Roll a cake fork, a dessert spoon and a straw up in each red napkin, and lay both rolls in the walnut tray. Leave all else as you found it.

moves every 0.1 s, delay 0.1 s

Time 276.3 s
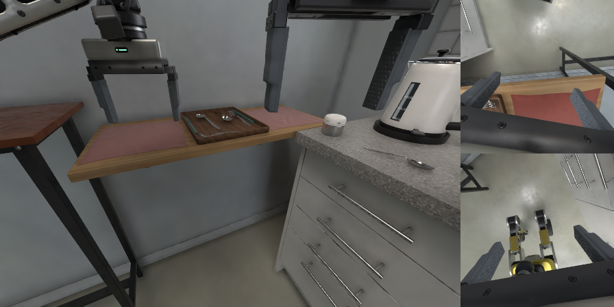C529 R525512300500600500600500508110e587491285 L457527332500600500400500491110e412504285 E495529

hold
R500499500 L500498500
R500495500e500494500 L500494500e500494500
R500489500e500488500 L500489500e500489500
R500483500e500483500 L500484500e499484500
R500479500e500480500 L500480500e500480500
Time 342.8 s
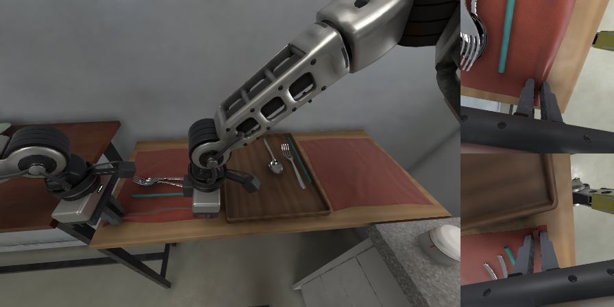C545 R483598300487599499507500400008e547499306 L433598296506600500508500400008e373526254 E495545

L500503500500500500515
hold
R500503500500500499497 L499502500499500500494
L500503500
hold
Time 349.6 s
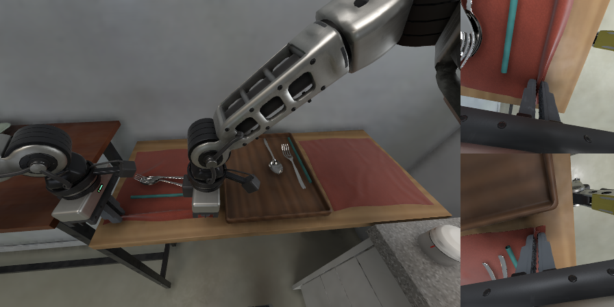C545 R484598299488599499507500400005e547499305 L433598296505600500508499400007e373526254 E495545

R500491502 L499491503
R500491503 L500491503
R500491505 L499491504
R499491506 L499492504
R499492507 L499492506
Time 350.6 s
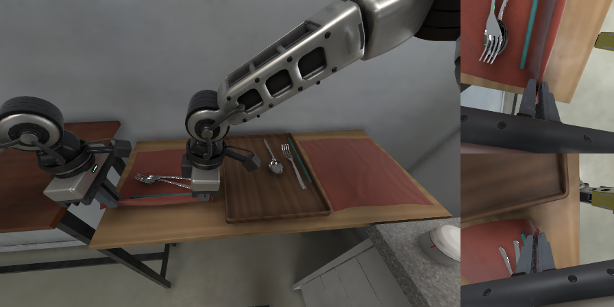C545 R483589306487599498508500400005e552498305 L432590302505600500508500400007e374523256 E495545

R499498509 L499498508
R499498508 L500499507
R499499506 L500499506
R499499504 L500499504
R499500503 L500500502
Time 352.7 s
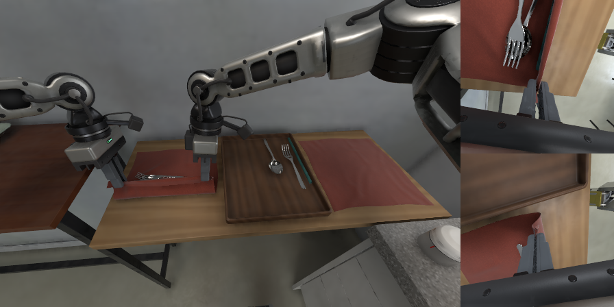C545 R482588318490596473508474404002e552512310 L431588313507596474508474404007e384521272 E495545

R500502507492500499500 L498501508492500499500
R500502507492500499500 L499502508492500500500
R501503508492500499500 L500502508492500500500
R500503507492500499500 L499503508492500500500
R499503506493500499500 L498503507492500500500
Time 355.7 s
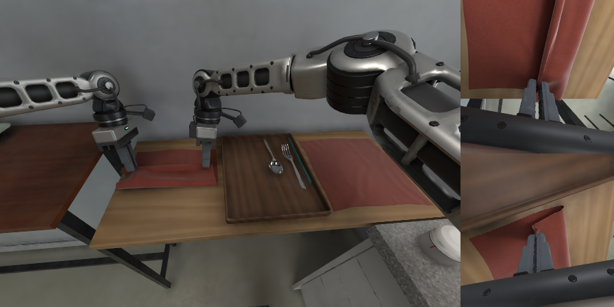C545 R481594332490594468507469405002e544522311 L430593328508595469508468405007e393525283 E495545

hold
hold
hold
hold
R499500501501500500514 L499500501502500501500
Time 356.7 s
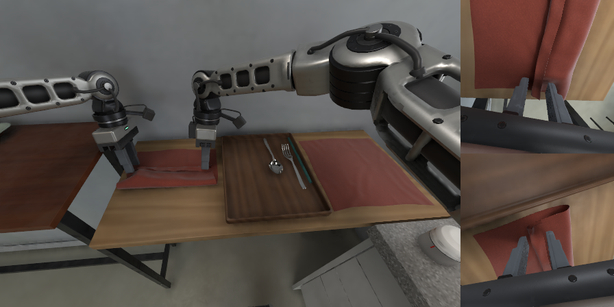C545 R480594334489596475508476403029e544519311 L429593330507597476508475403028e391524281 E495545

R499489502507500501500 L500490503507500500500
R499488502507500501500 L501490503507500500500e494490492
R500488502507500501500 L500490502507500501500
R500488502506500500500 L499489502506500501500
R499488503505500500500 L499489503506500500500
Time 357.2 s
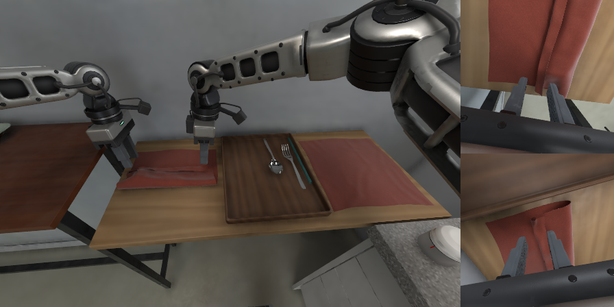C545 R480588335488599489508489401032e547511310 L429588331505599489508489401032e388520277 E495545

R498489504505500501500 L499489504506500500500
R499490504505500501500 L499490504505500501500
R501491503505500500500 L500491504504500501500
R500492503504500500500 L500494503503500500500
R500495502502500500500 L500496501502500500500
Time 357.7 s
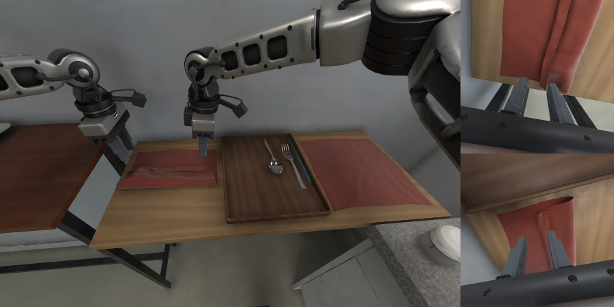C545 R479582337488599498508499400032e548506308 L429582334505600499508499400032e386518275 E495545

R500497501 L500498501
L500499501501500500500
hold
hold
R500501503 L500500503
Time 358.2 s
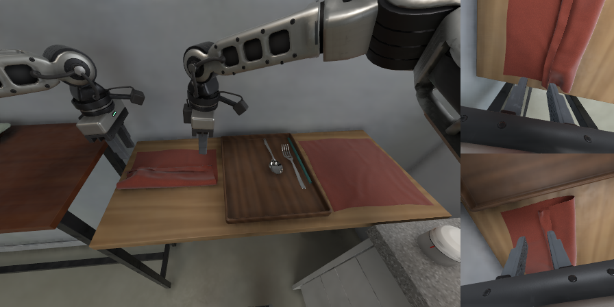C545 R479581338488599499508500400032e549506308 L429582334505600501508501400032e386518274 E495545

R500502506 L500500506
R500503510 L500502509
R500504512 L500504512
R501506513 L500506514
R501508513 L500508514
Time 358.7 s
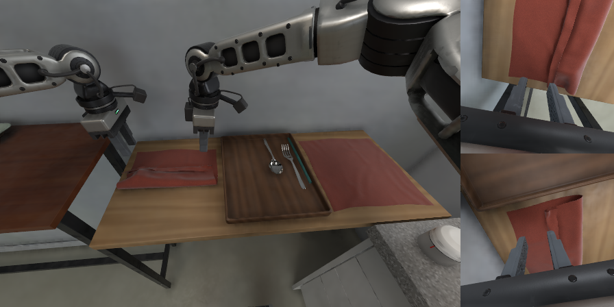C545 R480583342488599499508500400032e547509309 L429583338505600501508500400032e389519278 E495545

R501509512 L500509513
R500510510 L499510510
R500512508 L499512508
R501514507 L500514507500500500500
R501515505 L500516505
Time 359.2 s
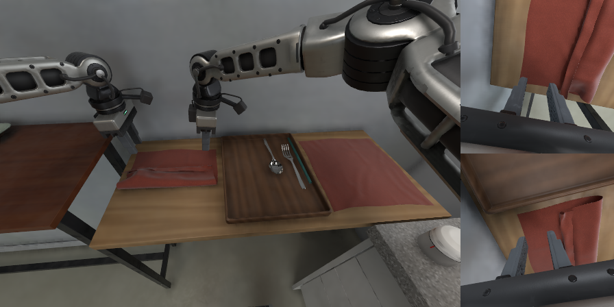C545 R480588348488599499508500400032e545515310 L429588344505600501508500400032e392522282 E495545

R500516503 L500516503
R499515501 L500514501
R500514500 L501512500
R500509501 L501509500
R500506500 L500507501
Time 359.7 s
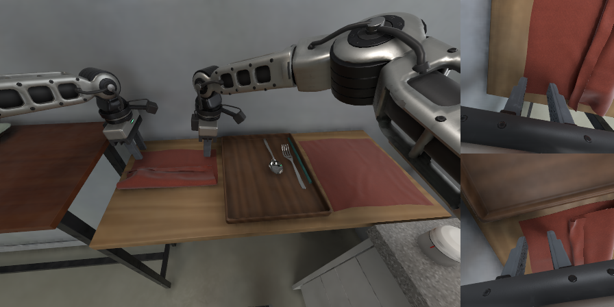C545 R480596349488599499508500400032e543519311 L429596345505600500508500400032e393525283 E495545

L500503501
R500501500 L500501500
hold
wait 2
R500501500 L500501500
R499502500 L500503500
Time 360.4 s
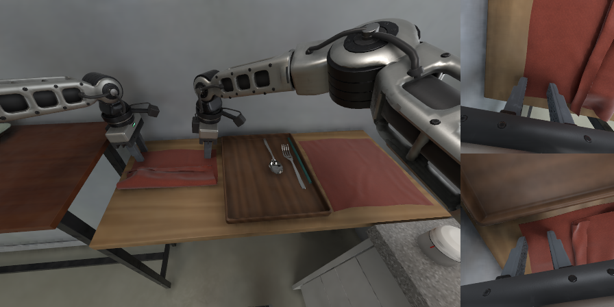C545 R480597349488599499508500400032e543520311 L429597346505600501508500400032e393526283 E495545

R499503500 L500504500
R500504500 L500504500
R500504500 L501503500
R500503500 L501503500
R500504500 L500503500
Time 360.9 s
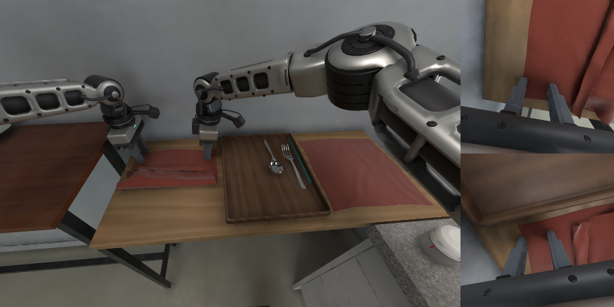C545 R480599349488599499508500400032e543521311 L429599346505600501508501400032e393527284 E495545

hold
hold
R500504499500500500494 L500504499500500499494
hold
R500504498500500500497 L500504499499500500496
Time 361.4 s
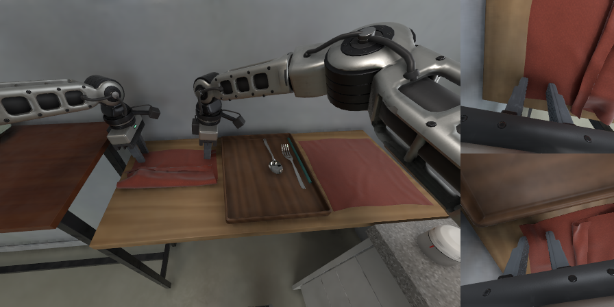C545 R480599349487599500508501400026e543521311 L429599346505600501508501400026e393527284 E495545

L500504498
R500504498499500500495 L500504498500500500496
R500503497 L500504497
R500504498500500499497 L500504497500500500496
R501504498
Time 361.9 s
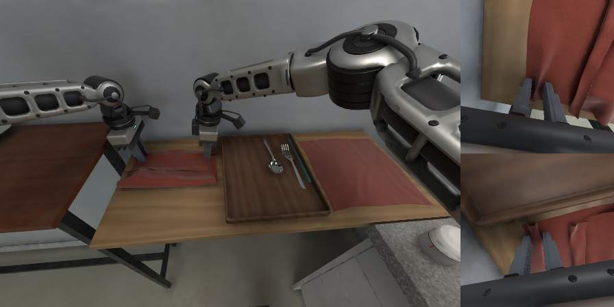C545 R479599348487599499508500400015e543520311 L429599345505600501508501400015e393526283 E495545

R501504498500500500495 L499504498499500500496
R501504498 L500504497
R501504498499500500497 L500504497499500499497
R501504497
R500504497499500500497 L499504498500500500497
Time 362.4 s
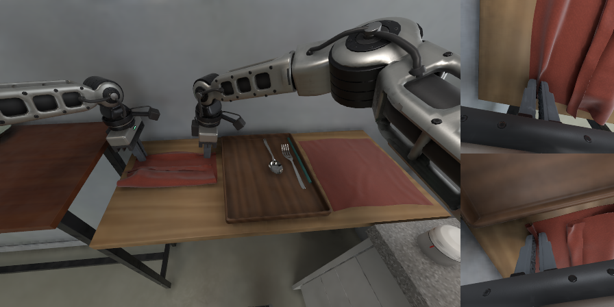C545 R480599348487599500508501400007e544520311 L429599344505600501508500400006e392526283 E495545

L499504497
R501504498 L500504497
R501504497 L500504497
hold
hold
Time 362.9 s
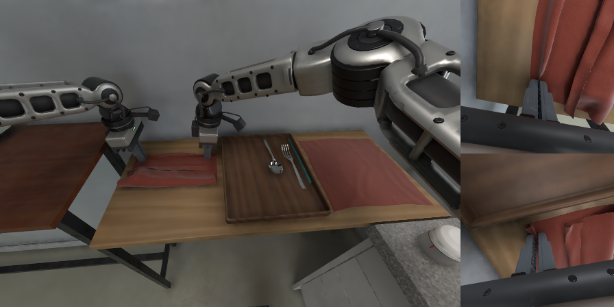C545 R480599347487599500507501400006e544519311 L430599343505600501508501400002e392526282 E495545

hold
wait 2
R501502499 L499502498499500500500
R502499498 L499500498
R501496498500500499500 L499497498499500500500
R501493498 L499493498499500500500
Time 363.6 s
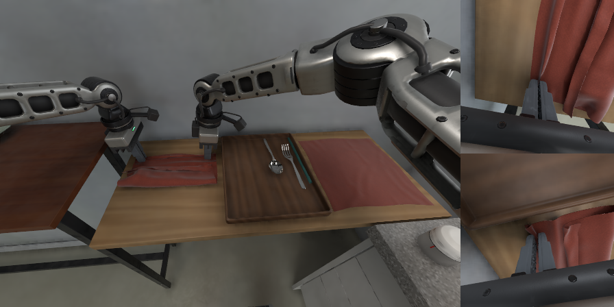C545 R480598346488599499507500400006e545518311 L429598342505600500508500400002e391526281 E495545

R500491496 L499490497
R500489496 L500488495
R501489496501499500500 L500489494501500500500
R501489495502499500500 L500490493
R501490495502500500500 L500491493502500500500
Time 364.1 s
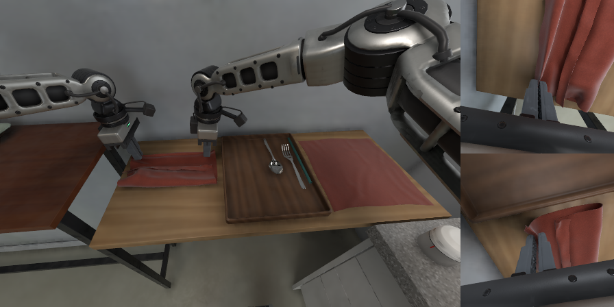C545 R480592343488599501509502400006e547514310 L429592340505600501508501400002e389524279 E495545

R500492494502501500500 L500491493503500501500
R500493493502500500500 L500492492503500501500
R500493491503500500500 L500493492502500500500
R500493490503500500500 L500493491503500500500
R500494490503500500500 L500494490503500500500
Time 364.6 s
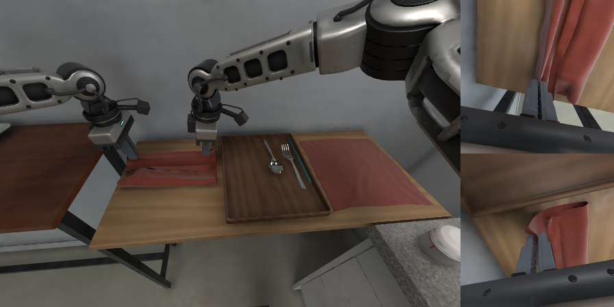C545 R480588339488599506508507401006e549508309 L430588335505600507508506400002e385522274 E495545

R500495489504500500500 L499494489503500500500
R500496488504500500500 L499495489504500500500
R500496488504500500500 L499497489504500501500
R501498489504500500500 L500498489504500501500
R501501490504500500500 L501499489505500501500
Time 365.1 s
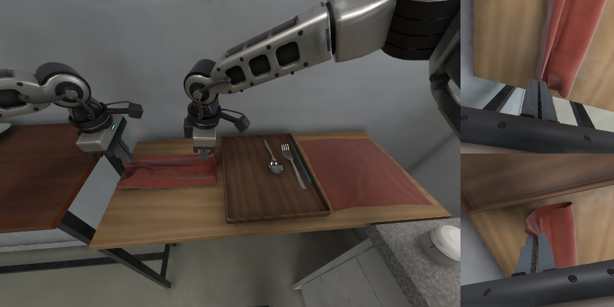C545 R480586333487598514508515401006e550502307 L429586329504599514508514401002e381521267 E495545

R501501490505500500500 L501500489505500500500
R501502490505500500500 L501501491505500500500
R501502492504500501500e497488494 L501502492504500500500
R501502494503500501500e497491495 L501502494503500500500
R501502496502500500500 L500502496502500500500
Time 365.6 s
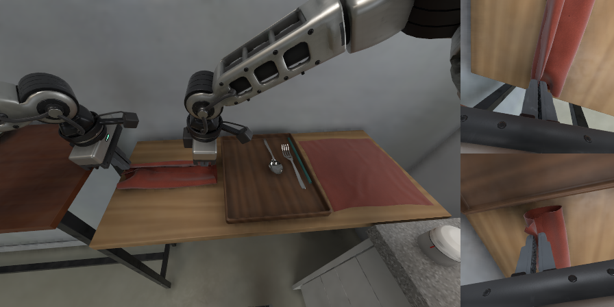C545 R481587329486597522508523403006e549496304 L430586325504597522508522403002e377522262 E495545

hold
hold
hold
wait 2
R500500499501500500500 L500500499501500501500
R500500498502500500500 L500500498502500501500
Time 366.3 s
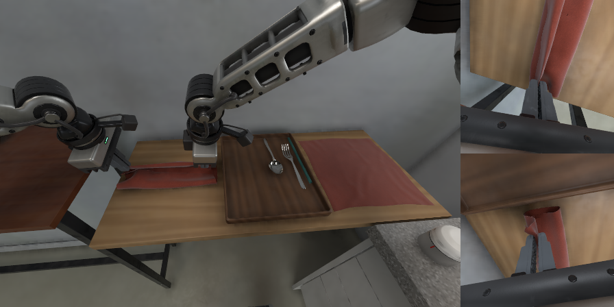C545 R481587328486596523508524403006e549496304 L430586324503597523508523403002e377522261 E495545

R500499496503500500500 L500500496503500500500
R500500495503500500500 L500500494504500500500
R500501495504500501500 L499501493504500501500
R500501494505500501500 L500501492504500501500
R500502493505500501500 L500501492505499500500
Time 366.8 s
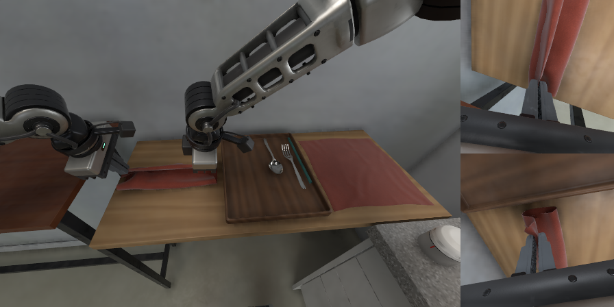C545 R481587325485594529507531405006e546492301 L430587321502595530507530405002e375523257 E495545

R500503493504500500500 L500501493505500500500e496498490
R500503493504500500500 L501502494504500501500e497500494
R500503493504500500500 L501503495504500501500e498503495
R500503493504500501500 L501505494504500500500
R501504493504500501500 L500505494504500500500
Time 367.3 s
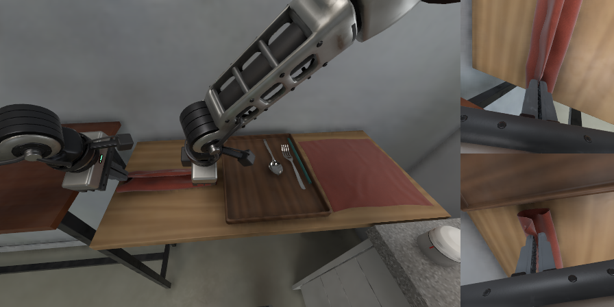C545 R481589321485592537507538408006e542489299 L430588317502592538507538408002e373525253 E495545

R501504494504500500500 L500505494504500500500
R501505494503500500500 L500505494504500500500
R501505495503500500500 L500505495503500501500
R501506495503500500500 L501506495503500501500
R500506495503500500500e491500498 L500506495503500500500
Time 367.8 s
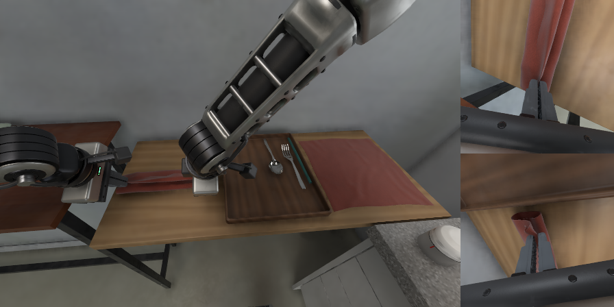C545 R481592318484589543507544411006e539489298 L431591314501590545507544411002e372527250 E495545

R499505496503500500500 L500505496503500500500
R499504498 L500504497
R501503499501500500500 L500503498501500500500
R501501499
hold
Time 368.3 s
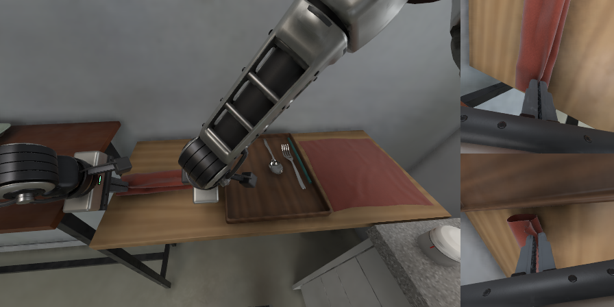C545 R481593317484587546507547412006e536490298 L431593313501588547507547412002e371528248 E495545

hold
hold
hold
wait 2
R500501498 L500501499
R500502497e503506504 L500502498
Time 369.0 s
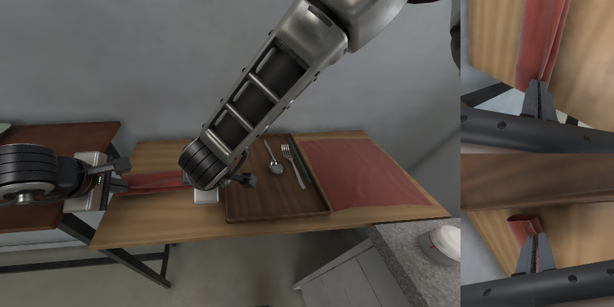C545 R481593317484587546507547412006e536490298 L431593313501588547507547412002e371528248 E495545

R501503495e505508507 L500502496
R502502496500500500514e506507506 L500501496499500500514
R501500497497500500506 L500500497496500500510
R500498498493500499506 L500498499493500499519
R500496500491500499500 L500496501491500499500
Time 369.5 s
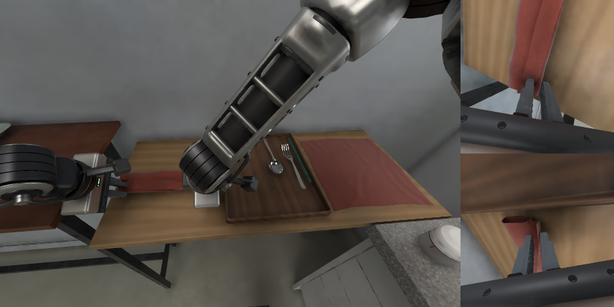C545 R482594315485590541507543410023e539492300 L431593311501591542507542410014e371528248 E495545

R500495501491500500506 L500495502491500499516
R500494502491500500500 L500495502491500499500
R500495503491500499507 L500495502491500499506
R500495503491500499500 L500496502491500500500
R500496503491500499505 L500497503491500500506
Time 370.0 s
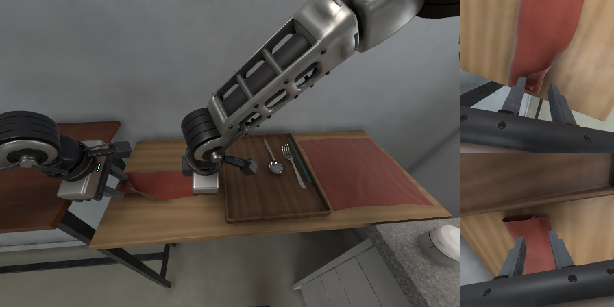C545 R482591316486596525507527404036e546493302 L430590312503596526508526404036e373525253 E495545

R500497503492500499500e508506505 L500497503492500499500
R500497503493500500503 L500497503493500499500
R500497502494500500500 L500497503495500500500
R500498502496500500500 L500498502497500500500
L500499501498500500500
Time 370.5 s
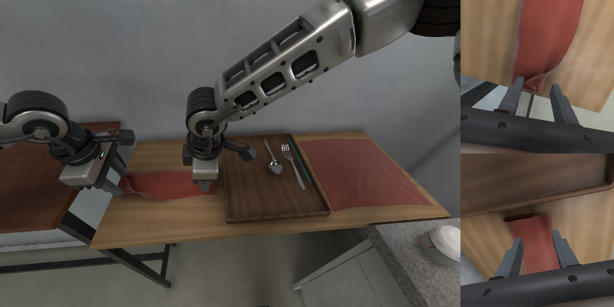C545 R482590317486598513508514401044e550497304 L430589314504599515508515401042e375523258 E495545

L500500500499500500505
hold
R500500500 L500500500500500500497
hold
hold
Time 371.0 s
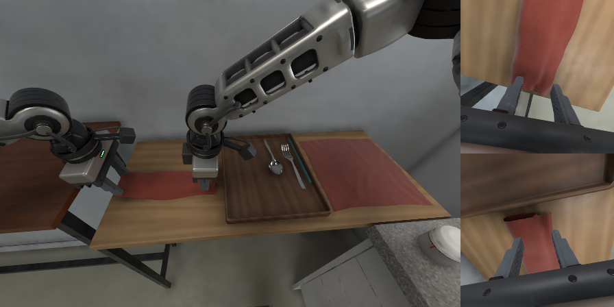C545 R482590317486598513508514401044e550497305 L431589314504599514508514401044e375523258 E495545

hold
hold
hold
hold
hold
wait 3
